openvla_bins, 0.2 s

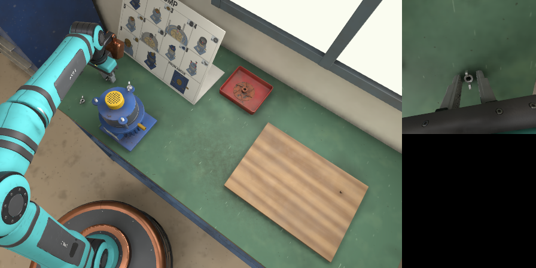R -357 -220 1052, -2 36 93, -87 -47 16, 26. Camera 922, 2 -37 -93

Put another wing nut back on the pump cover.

128 128 128 128 128 128 0
